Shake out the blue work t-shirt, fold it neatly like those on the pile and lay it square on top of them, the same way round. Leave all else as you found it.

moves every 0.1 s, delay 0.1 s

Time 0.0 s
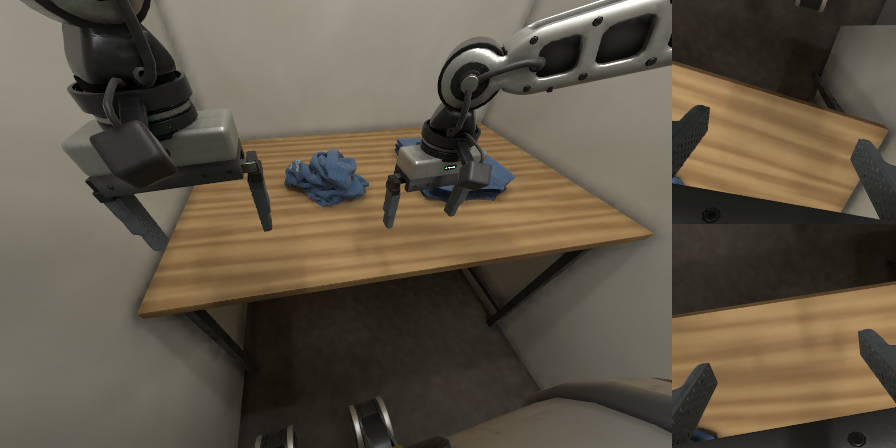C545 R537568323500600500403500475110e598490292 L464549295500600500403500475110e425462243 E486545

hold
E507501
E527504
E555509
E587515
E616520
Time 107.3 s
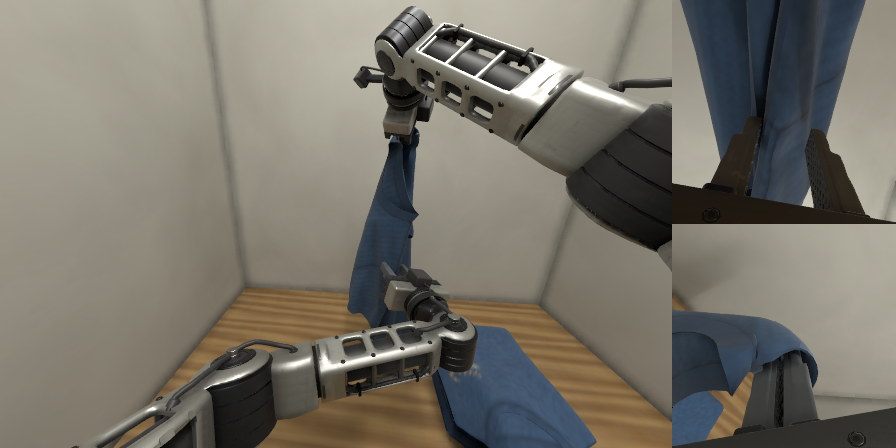C518 R539493383530550581533415540002e560503289 L533564367484500599403479484036e472565294 E503518

hold
hold
hold
hold
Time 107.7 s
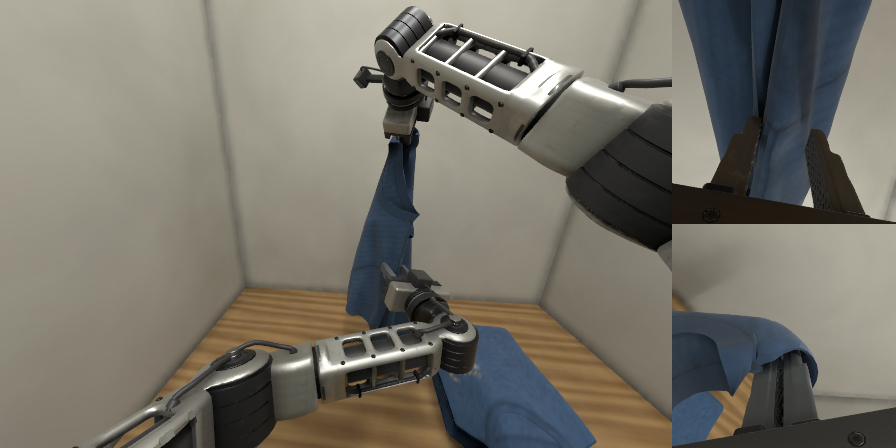C518 R539493383530550581533415540002e560503289 L533564367484500599403479484036e472566294 E503518

hold
hold
hold
hold
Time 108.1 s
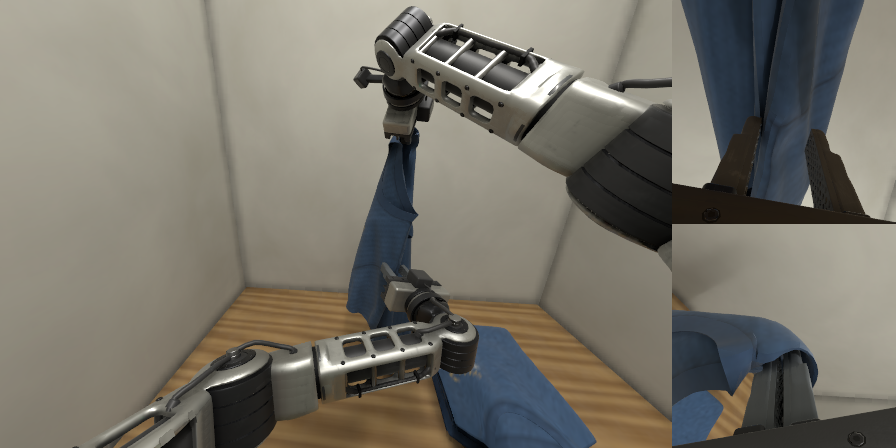C518 R539493383530550581533415540002e560503289 L533564367484500599403479484036e472566294 E503518

hold
hold
hold
hold
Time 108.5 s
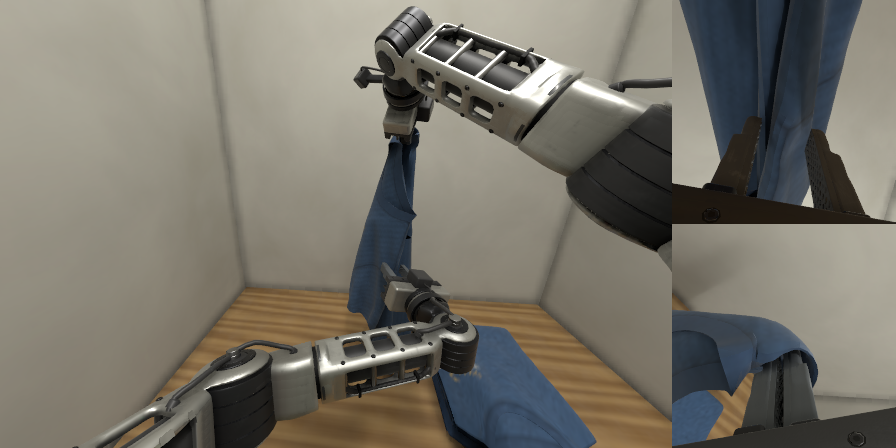C518 R539493383530550581533415540002e560503289 L533564367484500599403479484036e472566294 E503518

hold
hold
hold
hold
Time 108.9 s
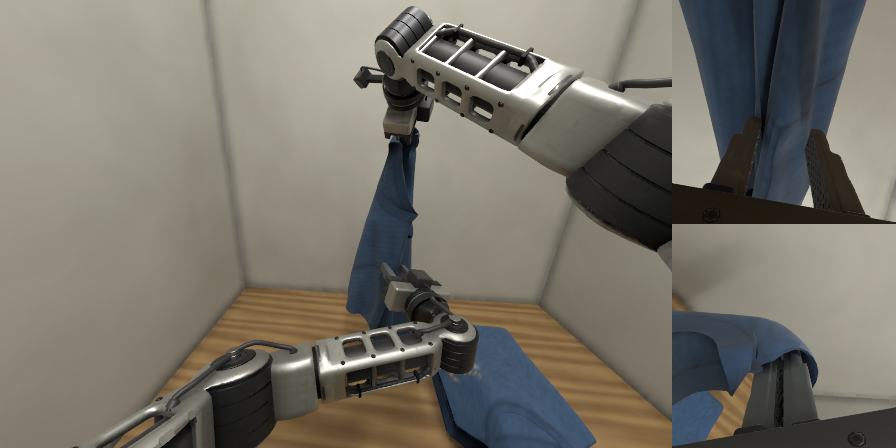C518 R539493383530550581533415540002e560503289 L533564367484500599403479484036e472566294 E503518

hold
hold
hold
L498499501
L496499502500500500503
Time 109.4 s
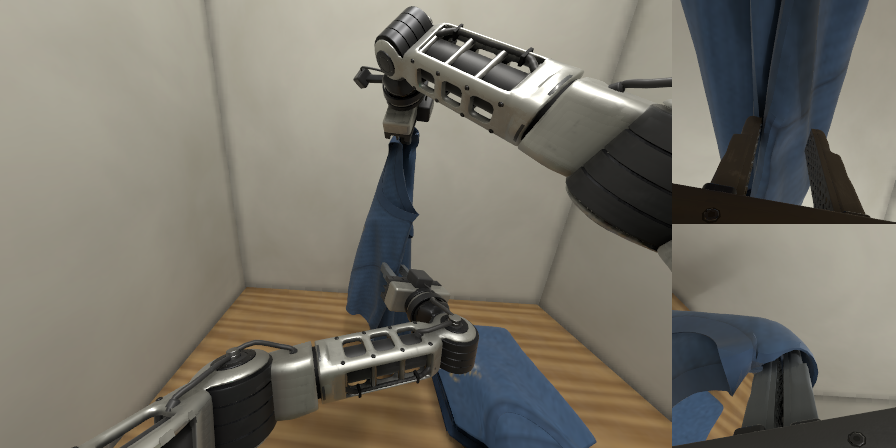C518 R539493383530550581533415540002e560503289 L532564367484500599403479484036e472566294 E503518

L495499503
L496500504500500500493
L497500506
L497499506500499500483
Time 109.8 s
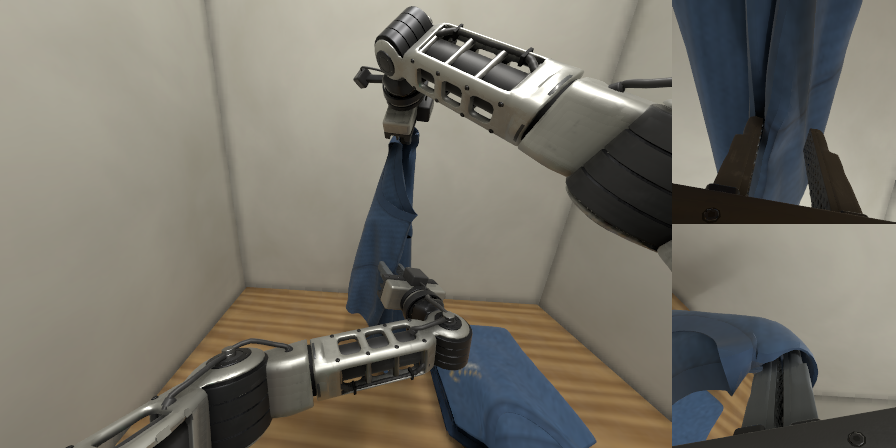C518 R539493383530550581533415540002e560503289 L531564369484500599403479484032e470566295 E503518

L498499505
L500500503500500500492
L501500502500501500492
L500500501500500500495
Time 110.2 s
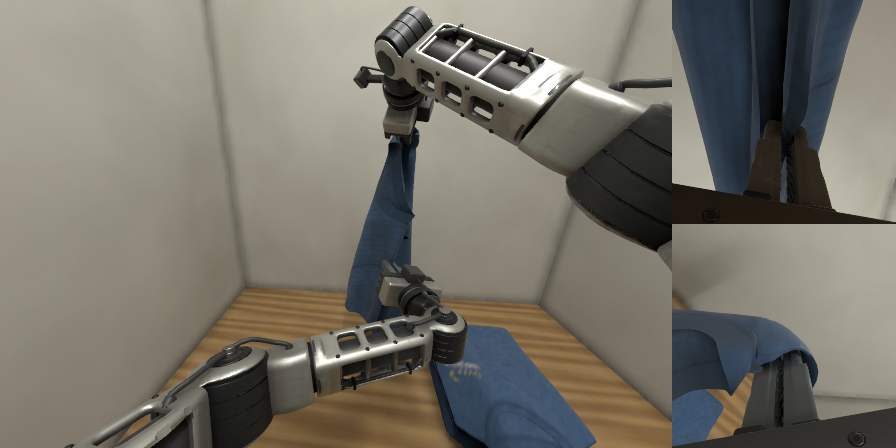C518 R539493383530550581533415540002e560503289 L530563371484500599403479484007e471565295 E503518

hold
L500500500500500500500
hold
hold
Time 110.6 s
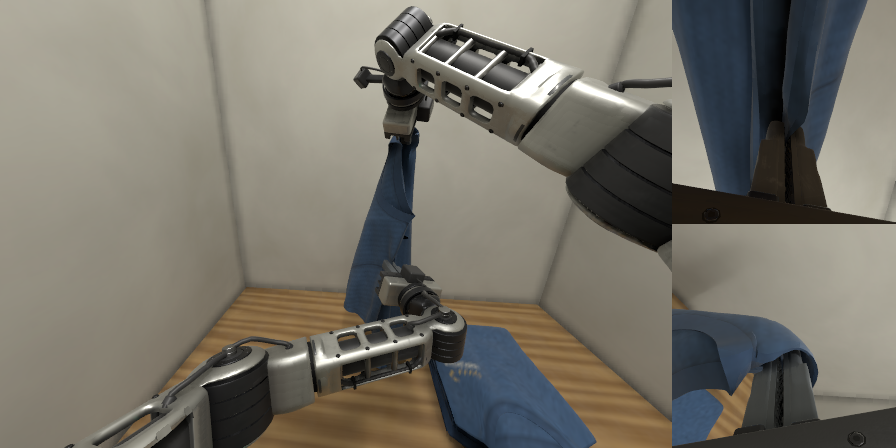C518 R539493383530550581533415540002e560503289 L530563371483500599404479484003e471565295 E503518

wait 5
R500499499499498497500 L496498499500501501500
R500499499498496494500 L493496499499502501500
R500498499498493490500 L489494499499503501500
R499498499497490487500e508497497 L486492498499503502500
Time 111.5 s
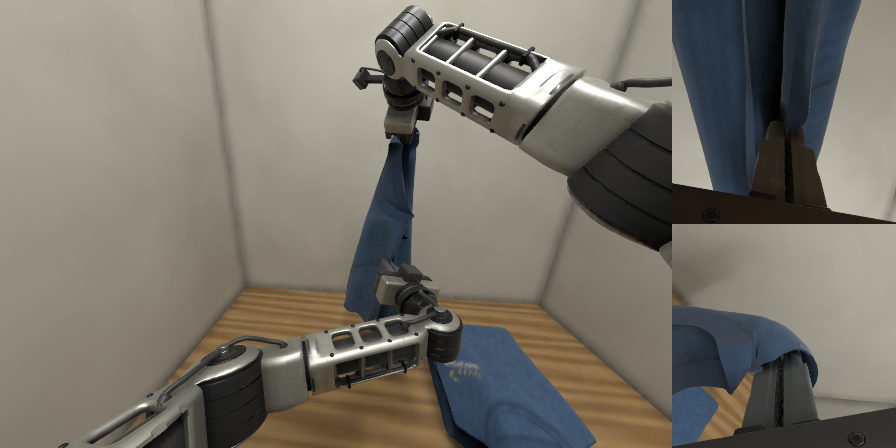C518 R539493383530550581526414543002e561503289 L528562371485501599403478486003e466565296 E503518

R500498499496489485500 L484490498499504503500
R499497498496489485500 L483489498498504502500
R499496498496489485500 L483489499498504502500
R500496498496490485500 L483490499499503502500
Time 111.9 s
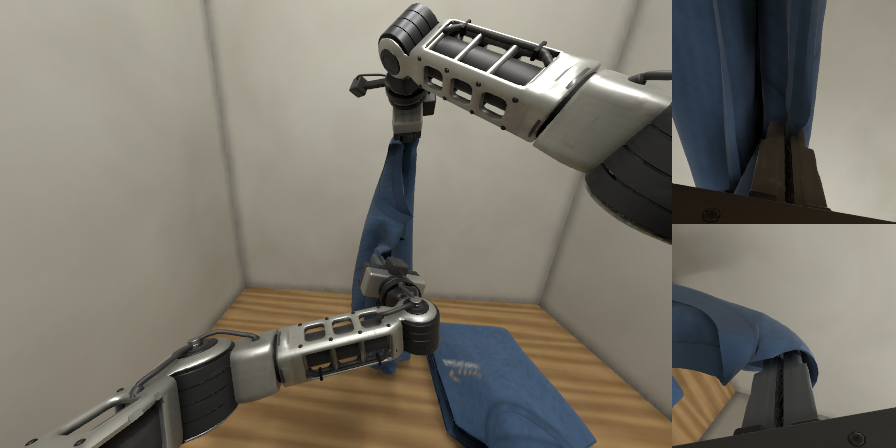C518 R539492383527548583500413550002e564501288 L521558370491503600404475492003e455565299 E503518

R499497498496489485500 L484490499499504502500e477493505
R499498498496489485500 L483489500498504502500e476493504
R500498497496489485500 L484488500498504503500e477493503
R500497497496490485500 L484488499499504503500
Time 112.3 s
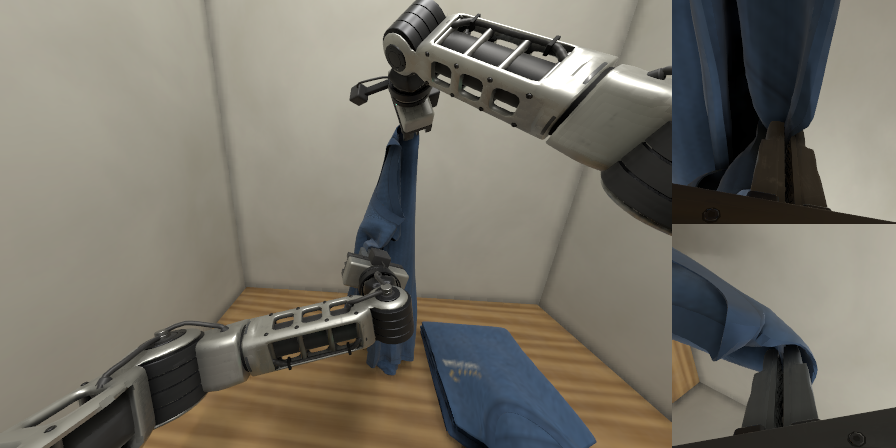C518 R539491382525547585473419553002e566501288 L514554369496505600404472498003e445563300 E503518

R499497498496490485500 L484488499499504502500
R499498498496489485500 L483488500498504502500
R499498498496489485500 L484487500498504502500
R500498498497489485500 L485486500499504503500
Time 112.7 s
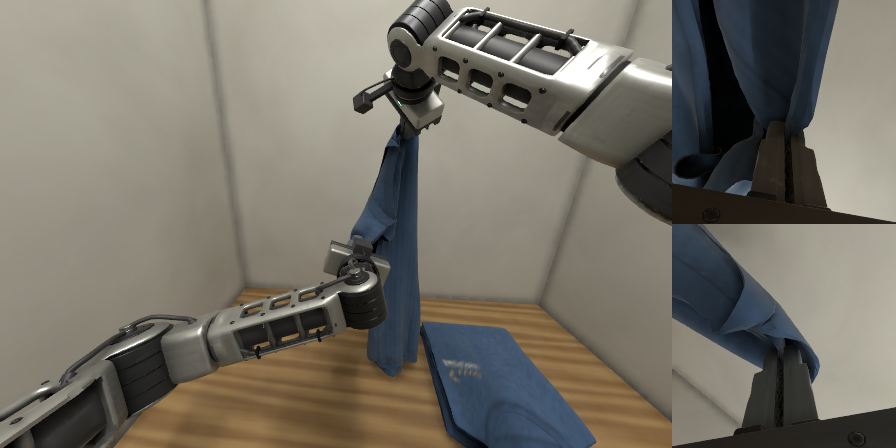C518 R538490381522547586448431551002e568500287 L507549369502507600405468504003e436561301 E503518

R499497497497489485500 L484486500499503504500
R499497497497490485500 L483486500498503505500
R500497497497491484500 L482486500498502507500
R500497497498491484500e505496496 L482485500498502509500
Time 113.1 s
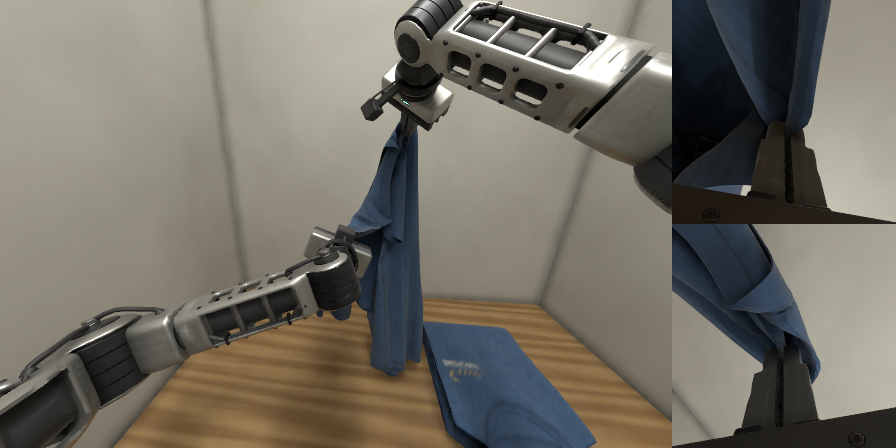C518 R538489380519546587427447544002e570500286 L500543369506510599408463509003e428557300 E503518

R500497497499490484500 L482485500498501511500
R499497496499490484500 L482484501498501511500e484481499
R499498496498490484500 L482484501498502510500e484480498
R499497497498491484500 L481483501498502510500
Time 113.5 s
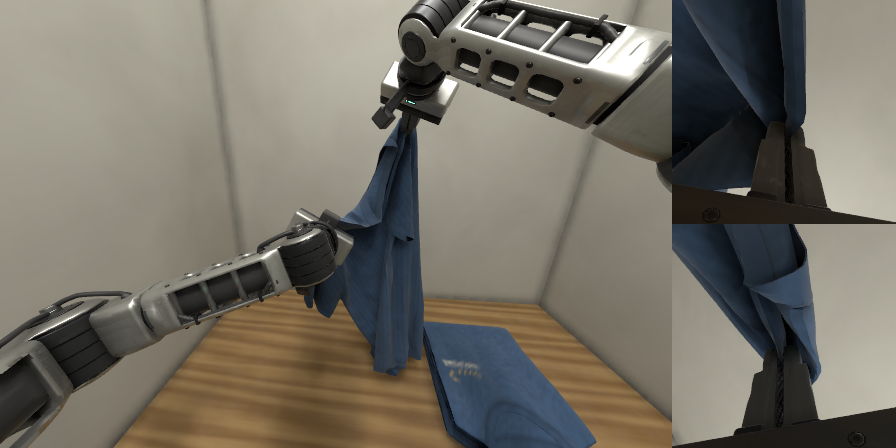C518 R538488378517544588411468533002e573499285 L493536369506513599415449513003e421549299 E503518

R500497497498491484500 L480482502498501510500
R500497496498490484500 L481482502498501510500
R500497496499490484500 L482482502498502510500
R499497496499490484500 L482481502498502510500
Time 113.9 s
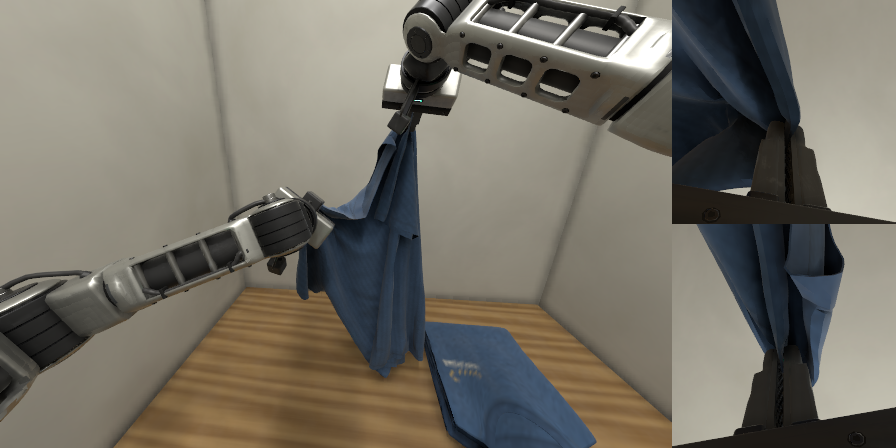C518 R538487377515542589403491520002e576498284 L485529370507518598423438516003e415543298 E503518

R499498496498491484500 L481481502499501510500
R500498496498491484500e505496495 L482481502499501510500
R500498496499490484500e507495494 L483482502498502510500
R500497496499490484500 L482482502498502511500
